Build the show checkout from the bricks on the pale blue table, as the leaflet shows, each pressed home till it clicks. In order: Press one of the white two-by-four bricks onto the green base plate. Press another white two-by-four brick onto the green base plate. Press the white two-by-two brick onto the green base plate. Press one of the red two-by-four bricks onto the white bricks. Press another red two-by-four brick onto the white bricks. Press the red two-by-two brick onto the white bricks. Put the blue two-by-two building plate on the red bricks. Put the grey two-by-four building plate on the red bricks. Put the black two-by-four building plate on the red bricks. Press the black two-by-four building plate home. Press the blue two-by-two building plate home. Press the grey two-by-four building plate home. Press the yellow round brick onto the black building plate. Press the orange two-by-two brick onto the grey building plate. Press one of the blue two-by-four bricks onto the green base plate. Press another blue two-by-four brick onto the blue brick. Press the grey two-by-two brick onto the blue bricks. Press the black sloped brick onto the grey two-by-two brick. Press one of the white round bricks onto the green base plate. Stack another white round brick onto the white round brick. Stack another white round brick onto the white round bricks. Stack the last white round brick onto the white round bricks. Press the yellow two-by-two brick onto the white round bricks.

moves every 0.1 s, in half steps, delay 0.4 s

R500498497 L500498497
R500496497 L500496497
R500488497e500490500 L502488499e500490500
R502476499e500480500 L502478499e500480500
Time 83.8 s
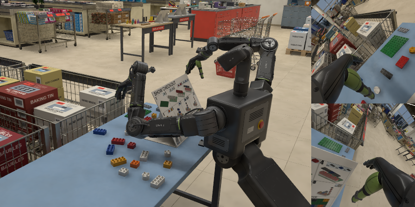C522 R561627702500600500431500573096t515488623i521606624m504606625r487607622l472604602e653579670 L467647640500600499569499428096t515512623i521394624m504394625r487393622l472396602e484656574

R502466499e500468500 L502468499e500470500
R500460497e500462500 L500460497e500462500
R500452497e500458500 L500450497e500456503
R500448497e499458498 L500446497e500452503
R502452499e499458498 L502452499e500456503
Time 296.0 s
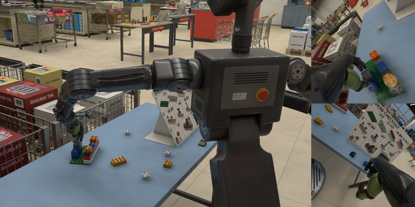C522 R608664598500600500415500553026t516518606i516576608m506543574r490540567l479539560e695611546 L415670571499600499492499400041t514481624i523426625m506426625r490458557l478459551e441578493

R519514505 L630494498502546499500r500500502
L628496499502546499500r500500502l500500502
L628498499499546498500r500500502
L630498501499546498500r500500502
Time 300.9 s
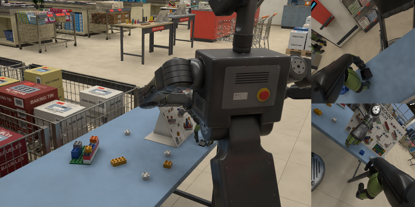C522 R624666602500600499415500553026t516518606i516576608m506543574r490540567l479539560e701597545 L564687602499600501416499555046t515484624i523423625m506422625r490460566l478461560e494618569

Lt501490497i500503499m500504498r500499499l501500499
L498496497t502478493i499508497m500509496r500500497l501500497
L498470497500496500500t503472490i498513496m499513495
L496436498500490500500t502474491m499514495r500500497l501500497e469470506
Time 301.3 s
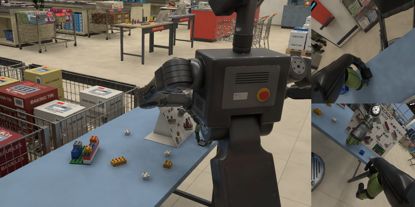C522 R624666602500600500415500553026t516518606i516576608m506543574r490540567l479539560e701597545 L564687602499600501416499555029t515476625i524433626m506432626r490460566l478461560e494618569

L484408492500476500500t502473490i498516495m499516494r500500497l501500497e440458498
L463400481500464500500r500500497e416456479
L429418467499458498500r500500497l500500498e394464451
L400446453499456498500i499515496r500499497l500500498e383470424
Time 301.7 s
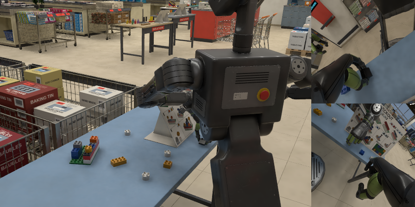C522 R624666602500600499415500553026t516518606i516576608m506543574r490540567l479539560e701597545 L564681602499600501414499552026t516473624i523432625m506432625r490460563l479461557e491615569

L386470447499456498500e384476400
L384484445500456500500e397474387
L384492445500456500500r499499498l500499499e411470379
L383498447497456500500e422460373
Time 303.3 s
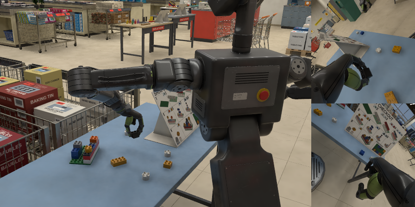C522 R624665602500600500415500553026t516518606i516576608m506543574r490540567l479539560e701596546 L472662571500600500426500432026t515473624i524433625m506433625r490457556l478459551e441577492

L376500503501458502500
L374502501500458500500
L383506502500458500500
L394512504500462503500
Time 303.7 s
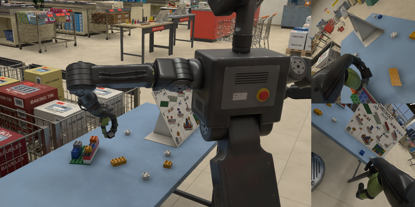C522 R624665602500600500415500553026t516518606i516576608m506543574r490540567l479539560e701596546 L440662571500600500456500410026t515473624i524433625m506433625r490457556l478459551e442574488

L427524504500470503500
L461532502501478502500
L487522500500488500500
hold
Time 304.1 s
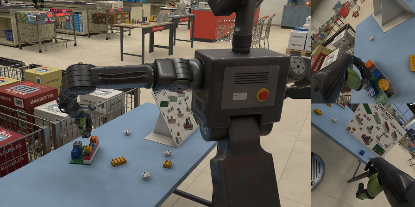C522 R624665602500600500415500553026t516518606i516576608m506543574r490540567l479539560e701596546 L416664571500600500484500401026t515473624i524433625m506432625r490457556l478458551e442577491

L503498500500500503500
hold
hold
L502498499
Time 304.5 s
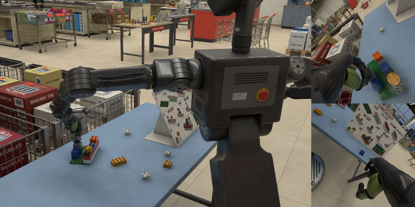C522 R624665602500600500415500553026t516518606i516576608m506543574r490540567l479539560e701596546 L412668571500600500492500400026t515473624i524433625m506432625r490457556l478458551e441579494

hold
L502500499502500499500
L503502500505502496500
L503504500506502498500
L502504499
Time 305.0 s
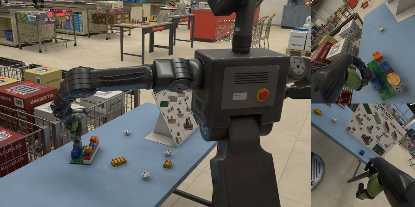C522 R624665602500600500415500553026t516518606i516576608m506543574r490540567l479539560e701596546 L412669571499600500491499400026t515473624i524433625m506432625r490457556l478458551e441579494

L502504499502500499500
Li498516495
hold
hold
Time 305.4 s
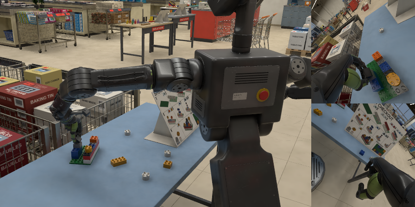C522 R624665602500600500415500553026t516518606i516576608m506543574r490540567l479539560e701596546 L413670571501600503491503400026t515473624i524433625m506432625r490457556l478458551e441580494

hold
hold
L503496500
hold
hold
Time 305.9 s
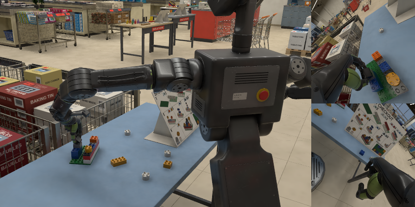C522 R624665602500600500415500553026t516518606i516576608m506543574r490540567l479539560e701596546 L413670571501600503491503400026t515473624i524433625m506432625r490457556l478458551e441580494

hold
L500498500498500501500
L500500500498498501500
L500500500
L502502499
L502504499
L502504499
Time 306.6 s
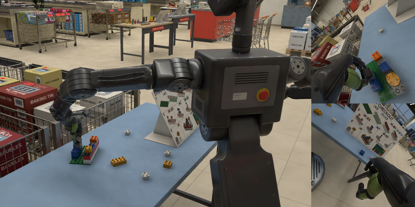C522 R624665602500600500415500553026t516518606i516576608m506543574r490540567l479539560e701596546 L413670572501600502491502400026t515473624i524433625m506432625r490457556l478458551e441580494

L502504499
L502506499
hold
L502506499
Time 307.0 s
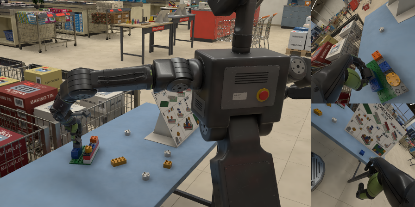C522 R624665602500600500415500553026t516518606i516576608m506543574r490540567l479539560e701596546 L413671571501600502492502400026t515473624i524433625m506433625r490457556l478458551e441581495

hold
hold
L502512496
L502518496
L504520495
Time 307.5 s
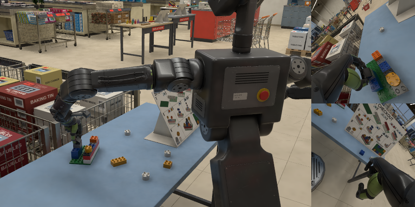C522 R624665602500600500415500553026t516518606i516576608m506543574r490540567l479539560e701596546 L413671571501600503492503400026t515473624i524433625m506433625r490457556l478458551e441581495

L502522493
hold
L502518496i498514496
L502510496
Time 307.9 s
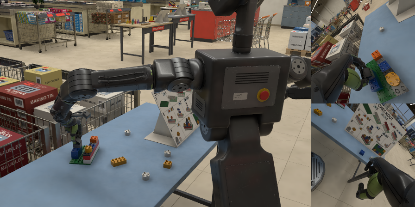C522 R624665602500600500415500553026t516518606i516576608m506543574r490540567l479539560e701596546 L413672571501600503492503400026t515473624i524433625m506433625r490457556l478458551e441581495

L502502499
L502500499
hold
hold
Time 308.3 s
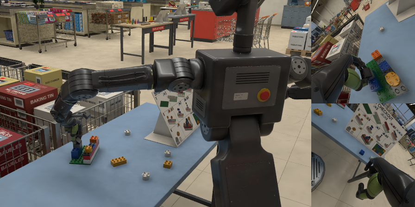C522 R624666602500600500415500553026t516518606i516576608m506543574r490540567l479539560e701597546 L413672571500600503492503400026t515473624i524433625m506432625r490457556l478458551e441581495

L502498499t502479494i498511497m500511496
L502496499t501493498i499504499m500504499
L502492499t500501500i500499500m500499500
L502486499t500503500i500497500m500497500
L500460500t500504500i500495500m500495500
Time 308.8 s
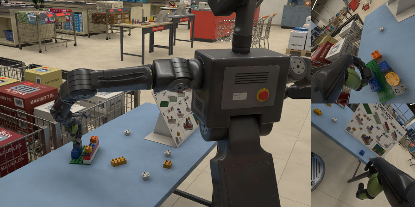C522 R624665602500600500415500553026t516518606i516576608m506543574r490540567l479539560e701596546 L413672571501600502492502400026t515473624i524433625m506432625r490457556l478458551e441581495

L510438500t500509500i500490500m500490500r500502504l501502502
L548440500500504500500i500493500m500493500r500501503l500501503
L591458503498506501500t500505501r500502507l501502506
L618476505498508501500r500500504e507472467
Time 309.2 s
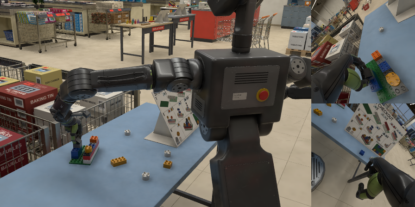C522 R624665602500600500415500553026t516518606i516576608m506543574r490540567l479539560e701596546 L413668571501600502492502400033t515477624i524429625m507429625r490457556l478458551e441579493

L630488505500508500500r500500504l500500503e507482477
L629496506502508499500r500500502l500500502
L628500505499508498500r500500502l500500502
L625500505499508498500
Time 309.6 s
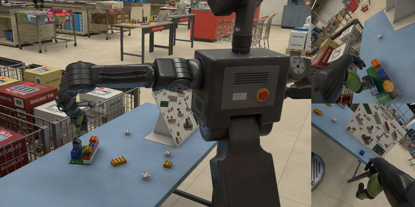C522 R624665602500600500415500553026t516518606i516576608m506543574r490540567l479539560e701596546 L425659572500600501489501401047t515484624i524422625m507422625r490459562l478460556e443571486

L620500505500508500500r500501501
L623500506500508500500r500501501
L629498506500508500500
L627498508500508500500
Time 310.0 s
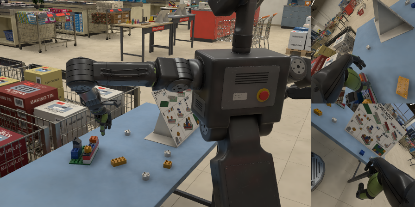C522 R624665602500600500415500553026t516518606i516576608m506543574r490540567l479539560e701596546 L453659573500600501482501402047t515484625i524422625m507422625r490459565l478461559e443570485

L627500508500510500500
R500500500 L629500506500510500500
L630498508500508500500e502580582
L626500516500508500500
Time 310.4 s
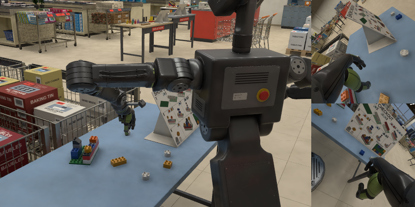C522 R624665602500600500415500553026t516518606i516576608m506543574r490540567l479539560e701596546 L483659574500600501475501403047t515484625i524422625m507422625r490460566l478461559e442577491

L625502525500510500500
L623504534497510500500
L620504547498508501500
L614506559500508500500
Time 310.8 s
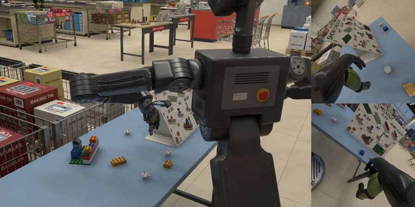C522 R624666602500600500415500553026t516518606i516576608m506543574r490540567l479539560e701597546 L511659577500600501469501405047t515484625i524422625m507422625r490460566l478461559e442594508

L608508568500510500500e585554614
L600510577500510500500e586534605
L595512586500508500500e588522594
L587514592502508499500e586514582
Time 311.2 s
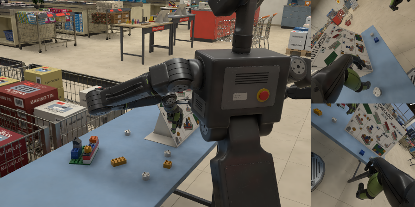C522 R624666602500600500415500553026t516518606i516576608m506543574r490540567l479539560e701597546 L534660585500600500464500407047t515484625i524422625m507422625r490460566l478461559e456614534

L582512596502510499500e585504574
L579512598502510499500e587498567
L577510602502510499500e591490561
L575514604502508499500e597486557
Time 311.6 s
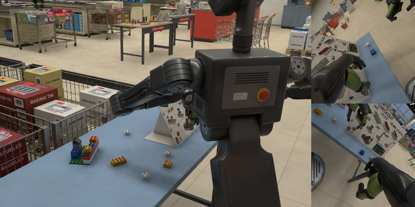C522 R624666602500600499415500553026t516518606i516576608m506543574r490540567l479539560e701597546 L555663603499600499458499409047t515484625i524422625m507422625r490460566l478461559e475619555

L574518602502508499500
L568528594502508499500
L559540583502508499500e604476533
L540548558504506499500e582480520
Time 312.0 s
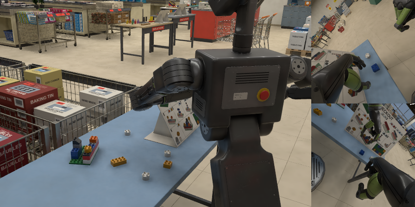C522 R624666602500600499415500553026t516518606i516576608m506543574r490540567l479539560e701597546 L572666625499600499451498413047t515484625i524422625m507422625r490460566l478461559e495617570

L516550528504504499500e550500502
L501538507e522510496
Le506508495
hold
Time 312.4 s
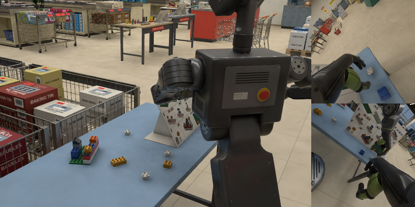C522 R624666602500600499415500553026t516518606i516576608m506543574r490540567l479539560e701597546 L587674644498600498446497416047t515484625i524422625m507422625r490460566l478461559e516613577

L496498498502500499500
hold
L498506497
L496516495502500499500
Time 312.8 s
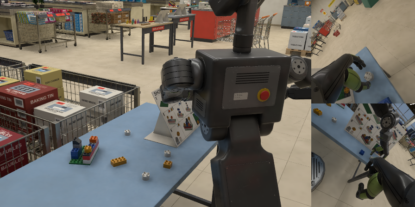C522 R624666602500600500415500553026t516518606i516576608m506543574r490540567l479539560e701597546 L588680646498600499445498417047t515484625i524422625m507422625r490460566l478461559e519614576

L495524494
L495524496
L498516497
L500506497
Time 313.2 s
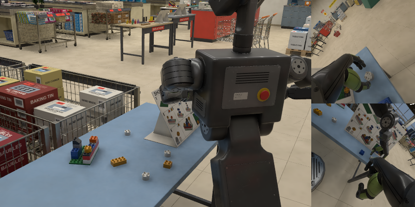C522 R624666602500600499415500553026t516518606i516576608m506543574r490540567l479539560e701597546 L588682646499600500445499417047t515484625i524422625m507422625r490460566l478461559e519615576

hold
hold
hold
hold
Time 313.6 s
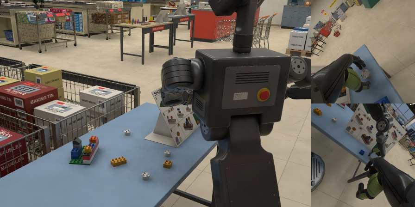C522 R624666602500600499415500553026t516518606i516576608m506543574r490540567l479539560e701597546 L588686646499600500445499417047t515484625i524422625m507422625r490460566l478461559e520617575

hold
L496496498
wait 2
L500500497t500497500i500502500m500503500
L500502497t500487500i500512500m500512500
Lm500512500
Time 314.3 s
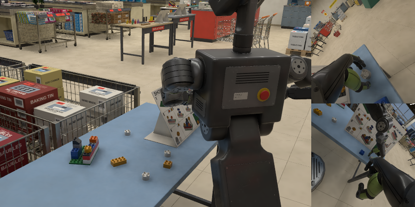C522 R624666602500600499415500553026t516518606i516576608m506543574r490540567l479539560e701597546 L587686646499600500445499417047t515484625i524422625m507422625r490460566l478461559e519617575

L499498496t500487500i500512500m500513500
Lt500496499i499501500m500501499
L498494497t501485495i499505498m499505497r500500498l501500498
L496470495t503474490i498510496m499510494r500500497
L491446489t503472489i498514495m499513494r500500497l501500497
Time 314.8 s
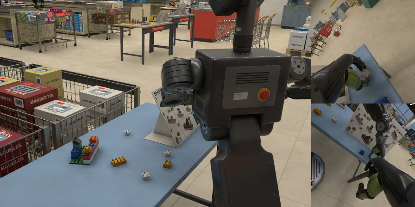C522 R624666602500600499415500553026t516518606i516576608m506543574r490540567l479539560e701597546 L588686646499600500445500417027t515475625i524433626m507433626r490460566l478461559e520617574

L467450460i498515495r500500497
L441466427t502473490i498517495m500515495r500500497l500500498e397502484
L425474409m500514495r500500497l500500498
L423472403r500500497l500500498
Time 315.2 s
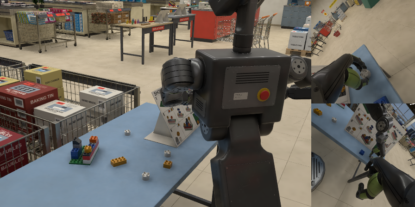C522 R624666602500600499415500553026t516518606i516576608m506543574r490540567l479539560e701597546 L587681645499600500445500417024t516471624i524432625m506433625r490460563l479461557e516616575

L423474400
L423474400r500499498l500499498
L421474402
L421476402e408482437
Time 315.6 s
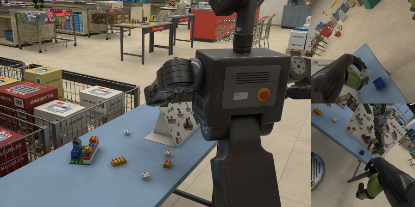C522 R624666602499600500415500553026t516518606i516576608m506543574r490540567l479539560e701597546 L573674628499600501445500417024t515472624i525433625m506434625r490460560l479460554e492617569

L420478400i497515495r499499498l500499498
L420478400
L424484405497502500500
L429492411i498516495r500498499
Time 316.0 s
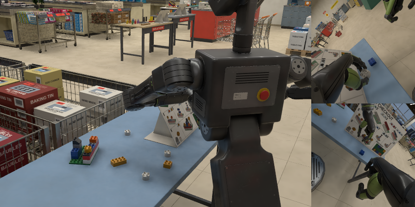C522 R624666602499600500415500553026t516518606i516576608m506543574r490540567l479539560e701596546 L559669610499600501445501417024t515472624i525433625m506434625r491459558l479460553e472616556

L449512434
L472530464
L489526486
L496512495
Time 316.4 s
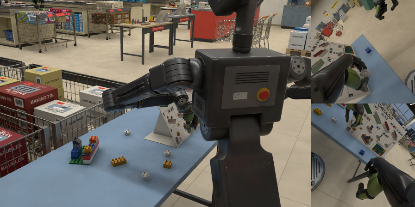C522 R624666602500600500415500553026t516518606i516576608m506543574r490540567l479539560e701596546 L541665587500600501444500417024t515472624i524433625m506434625r490458556l478459551e455611537

hold
hold
hold
B496505492
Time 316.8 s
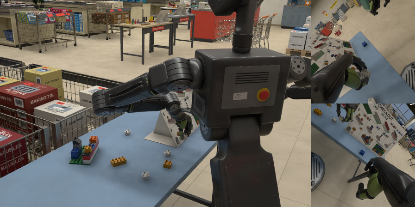C522 R624666602500600500415500553026t516518606i516576608m506543574r490540567l479539560e701596546 L537670582500600500444500417024t515472624i525433625m506434625r490457556l478459551e453611531

B489516477
B480529459
B474538445
B471543438
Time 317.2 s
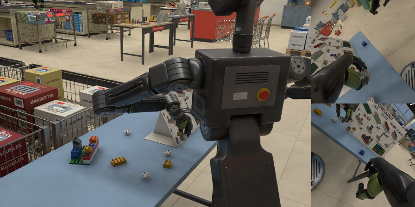C522 R625666602499600499416500553026t516518606i516576608m506543574r490540567l479539560e701596544 L537670582499600500443499418024t515472624i525433625m506434625r490457556l478459551e453611531

B472542440
B476536449
B484525463
L506500508 B492512482
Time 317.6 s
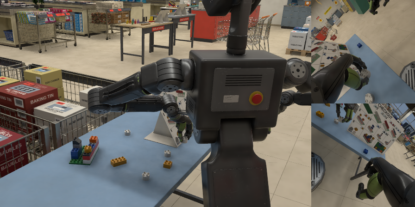C522 R625665579500600500424500565026t516518606i516576608m506543574r490540567l479539560e692597512 L536670573500600500432500427024t515472624i525433625m506434625r490457556l478459551e444611536

hold
hold
hold
hold
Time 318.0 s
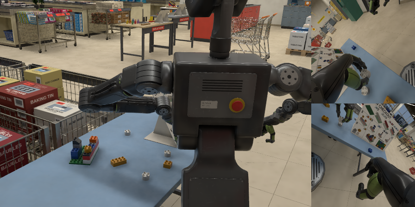C522 R622665564500600500432500574026t516518606i516576608m506543574r490540567l479539560e682597489 L533670567500600500424500435024t515472624i525433625m506434625r490457556l478459551e439611541

hold
hold
hold
hold
